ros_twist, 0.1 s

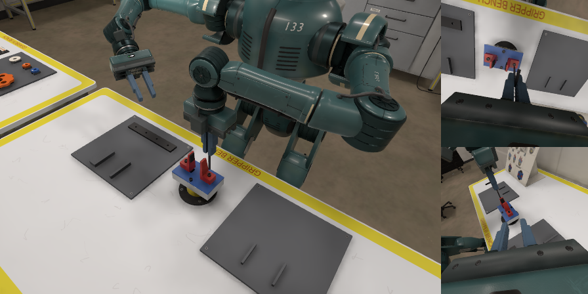R 398 -204 1021, 34 80 -50, 92 -39 0, 25. L 430 36 985, 0 0 -100, 2 100 0, 4. Base. Camera 825 345 1459, -60 -42 -68, -59 80 3

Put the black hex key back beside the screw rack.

right_twist: {linear: {x: 0.000, y: 0.000, z: 0.000}, angular: {x: 0.00, y: 0.00, z: 0.00}}
right_gripper: {position: 0.025}
left_twist: {linear: {x: -0.001, y: 0.005, z: 0.094}, angular: {x: -0.06, y: 0.01, z: -0.04}}
left_gripper: {position: 0.000}
cmd_vel: {linear: {x: 0.000, y: 0.000}, angular: {z: 0.00}}
